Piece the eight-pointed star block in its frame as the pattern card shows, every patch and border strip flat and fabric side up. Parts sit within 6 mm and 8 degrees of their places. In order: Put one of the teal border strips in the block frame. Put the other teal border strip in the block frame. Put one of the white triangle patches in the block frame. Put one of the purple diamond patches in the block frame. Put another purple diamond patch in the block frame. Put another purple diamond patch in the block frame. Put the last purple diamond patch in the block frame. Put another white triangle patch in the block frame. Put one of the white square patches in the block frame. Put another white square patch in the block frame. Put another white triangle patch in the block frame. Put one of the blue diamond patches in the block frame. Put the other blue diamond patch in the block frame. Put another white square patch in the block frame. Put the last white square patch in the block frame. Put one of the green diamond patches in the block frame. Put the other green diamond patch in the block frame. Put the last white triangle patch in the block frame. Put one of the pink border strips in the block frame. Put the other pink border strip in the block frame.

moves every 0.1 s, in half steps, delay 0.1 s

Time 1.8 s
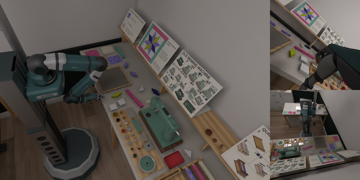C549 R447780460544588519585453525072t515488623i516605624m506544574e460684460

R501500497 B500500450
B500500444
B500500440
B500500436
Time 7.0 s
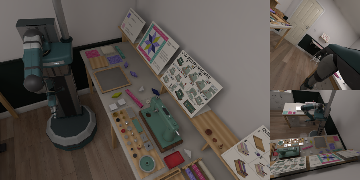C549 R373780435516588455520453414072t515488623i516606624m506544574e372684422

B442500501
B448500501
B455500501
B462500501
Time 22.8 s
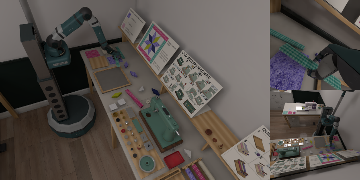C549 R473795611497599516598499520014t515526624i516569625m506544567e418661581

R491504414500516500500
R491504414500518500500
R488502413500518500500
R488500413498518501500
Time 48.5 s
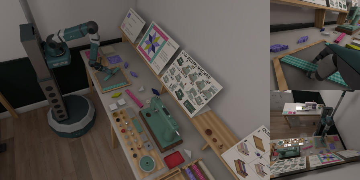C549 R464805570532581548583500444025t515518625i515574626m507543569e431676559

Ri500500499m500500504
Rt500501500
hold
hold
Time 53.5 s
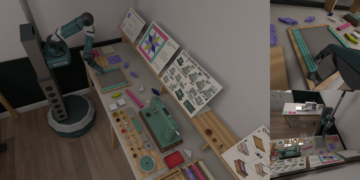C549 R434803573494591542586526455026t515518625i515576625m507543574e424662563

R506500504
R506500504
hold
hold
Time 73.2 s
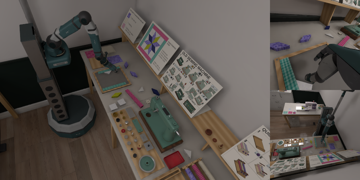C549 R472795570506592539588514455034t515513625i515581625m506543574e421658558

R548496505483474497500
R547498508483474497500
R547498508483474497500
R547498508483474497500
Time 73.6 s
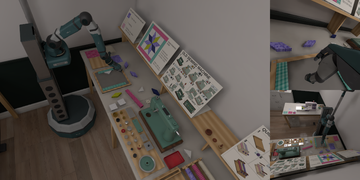C549 R482794570501596528595507471034t515513625i515581625m506543574e423660559

R546498506483474497500
R546500506483474497500
R548500505483476497500
R548498505482476495500
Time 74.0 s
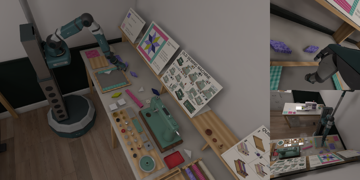C549 R492794571499599515599502489034t515513625i515581625m506543574e425663560

R546500506482474495500
R544500507482474495500
R545500508483476497500
R545500508483476497500
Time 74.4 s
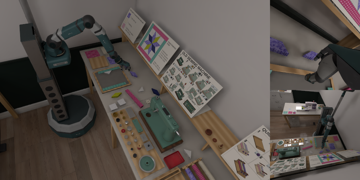C549 R501794572501600502600499507034t515513625i515581625m506543574e427667561

R544500507482474495500
R544500507482474495500
R546500506482476495500
R546502506482476495500
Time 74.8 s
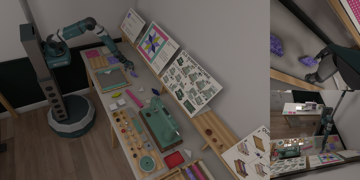C549 R511794573504599490597499525034t515513625i515581625m506543574e429672562

R544508505483476497500
R535532504486480498500
R526552504490486498500
R512554501
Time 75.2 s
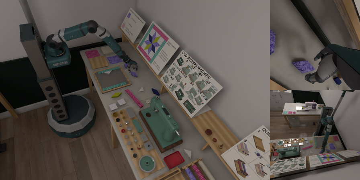C549 R519799573508597479592501540034t515513625i515581625m506543574e433682563

R503540501499498498500
R498520501
R500506500
hold
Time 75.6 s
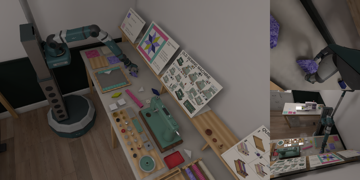C549 R520806573509597478591500541034t515513625i515581625m506543574e434686563

hold
R498498501
R499498503t500505500i500495500
R499498503
Rt500505500i500495500
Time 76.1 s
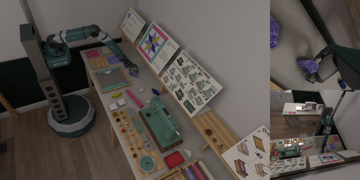C549 R520805574510597478591500541031t515515625i515578625m506543574e434686563

Rt500504500i500495500
Rt500504500i500495500
Rt500504500i500495500
Rt500501500i500499500
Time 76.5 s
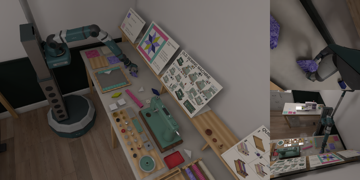C549 R520805574510597478591500541023t515519625i515573625m506543574e434686563

Rt501504499i501496499m500500499
Rm500500497
Rt500505499i500495499
Rm500500497
Rm500500497
hold
R500496500
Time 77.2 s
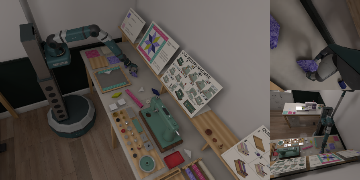C549 R520805574510597478591500541023t515520624i515572625m506543569e434686563

R500484500
R497468499
R485456491499498498500
R468454481497498497500
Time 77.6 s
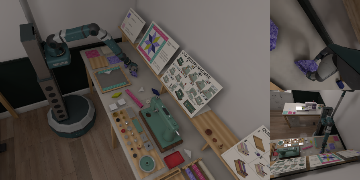C549 R519800573510597478591500542023t515520624i515572625m506543569e433680563

R450470470495498498500
R437488462495498498500
R430498456492498497500
R427498454492496497500
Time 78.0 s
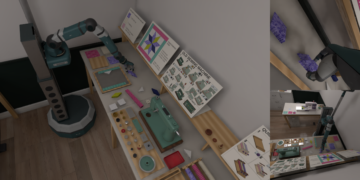C549 R507796566513596474590499543023t515520624i515572625m506543569e428670560

R428498455492498497500
R429498457492498497500
R428500455492498497500
R428500455493500499500
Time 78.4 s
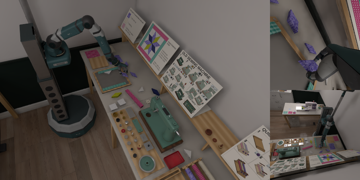C549 R492795557517594469589499545023t515520624i515572625m506543569e425664556

R430498456493500499500
R436500458492500497500
R444512461492500497500
R455526467
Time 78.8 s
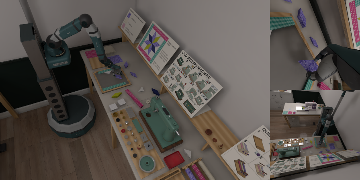C549 R478796549519592465589499545023t515520624i515572625m506543569e423661552

R474534481496500502500
R491532491498500501500
R498522496
R501512497
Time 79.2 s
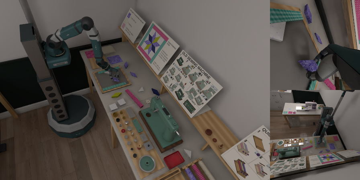C549 R475802546518591463589500545023t515520624i515572625m506543569e426665550

R500508500
R500510500
R501510502
R500510500
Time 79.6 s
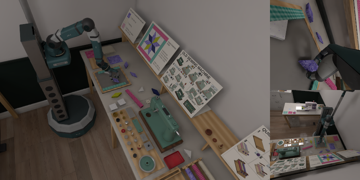C549 R475804546518591463589500545023t515520624i515572625m506543569e427667550

R500506500
R500504500
hold
hold
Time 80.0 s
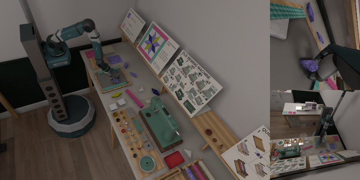C549 R475805546518591463589500545023t515520624i515572625m506543569e428668550

hold
R502502499
R503502501
R503502501
hold
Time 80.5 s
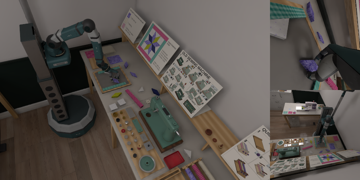C549 R475805546518591463589500545023t515520624i515572625m506543569e428668550

R501500502
hold
hold
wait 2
R498502501
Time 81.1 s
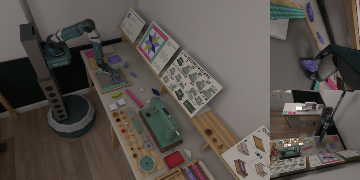C549 R476805547518591463589500545023t515520624i515572625m506543569e428668551

R499502503
hold
hold
hold
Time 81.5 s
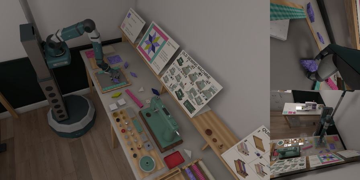C549 R476805547518591463589500545023t515520624i515573625m506543569e428669551

Rt500502500i500498500
Rt499500500i500499500
Rt500498500i500502500
Rt500496500i500504500
hold
Rm500500501
Ri500501500m500500503
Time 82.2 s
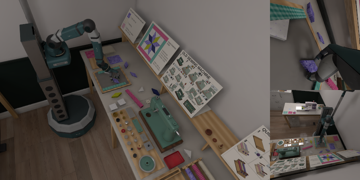C549 R476805547518591463589500545029t514516624i515577625m506543569e428669551

Rm500500504
Rm500500504
hold
hold
R500484500m500501501
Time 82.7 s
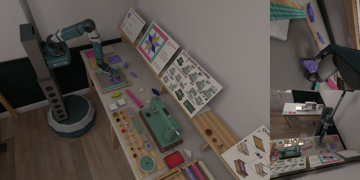C549 R476805547518591463589500545029t514516624i515577625m506543574e428669551

R503466503500500500500
R513450510i500501500
R529446516503500501500t500497500i500504500
R550462528506502504500
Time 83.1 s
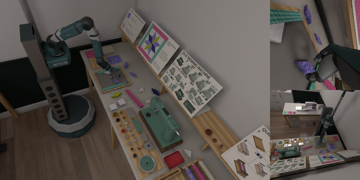C549 R477798548519591464589500545030t514515624i515578625m506544574e423661552

R567484538509502505500
R577498545511502504500t501499500
R577500547511504504500
R576496549511504504500
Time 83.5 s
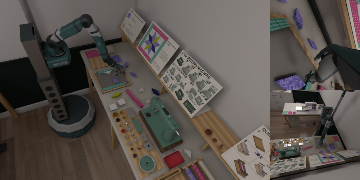C549 R491795556515594469590500544034t515513624i515581625m506544575e425663556

R576496549511504504500
R578496549510504502500
R579500546510504502500
R577504547509504505500
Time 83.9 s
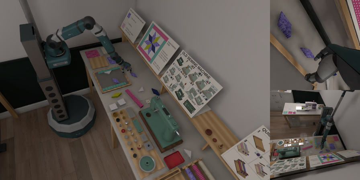C549 R507794566511596476591500541034t515513624i515581625m506544575e429670560

R571512543509506505500
R549536531
R522560516
R507558506501500497500
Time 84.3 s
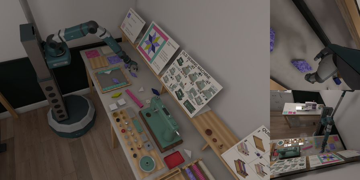C549 R520799573507598480592501538034t515513624i515581625m506544575e433682563

R501542502
R498522501
R498508501500500500500
hold
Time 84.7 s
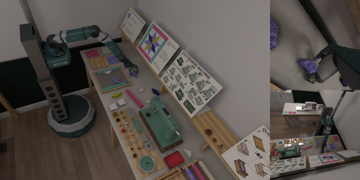C549 R520807573508598480593500538034t515513624i515581625m506544575e435687563

hold
R498502501
R497502503t500505500i501495500
hold
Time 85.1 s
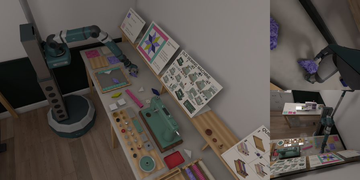C549 R520807574508598481592500538033t515514624i515580625m506544575e435687563

Rt500505500i500495500
Rt500504500i500495500
Rt500504500i500495500
Rt500504500i500495500
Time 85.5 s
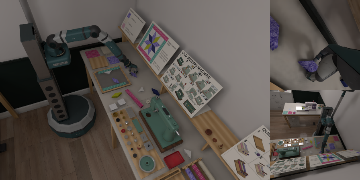C549 R520807574508598481592500538024t515519625i515573625m506544575e435687563

Rt500501500i500499500
Rt500503499i500497499m500500498
Rm500500497
Rt500505499i500495499m500500497
Ri500496500m500500497
R500498500t500504500m500500497
R500486500
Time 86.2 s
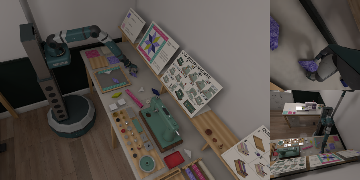C549 R520807574508598481592500538023t515520624i515573625m506544570e435687563

R500470500
R495448498
R483440497
R460454494497498499500
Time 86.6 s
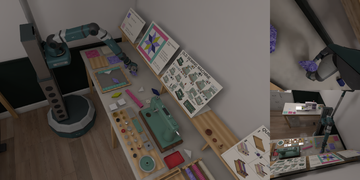C549 R518798574508598481592500538023t515520624i515573625m506544569e432679563

R437478491
R423496488498498501500
R417500486498498501500
R417500484497498499500
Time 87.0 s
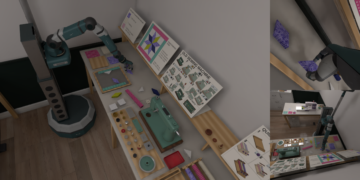C549 R503795571509597479592500540023t515520624i515573625m506544569e427669562

R417498484497498499500
R419500485497498499500
R419502485496498502500
R421502485496498502500
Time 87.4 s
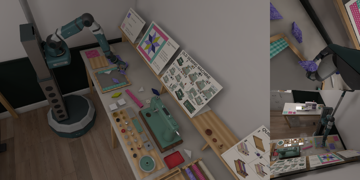C549 R486795568511597478591499541023t515520624i515573625m506544569e423662561

R421502485497498499500
R420502483497498499500
R420500483496498500500
R418500484
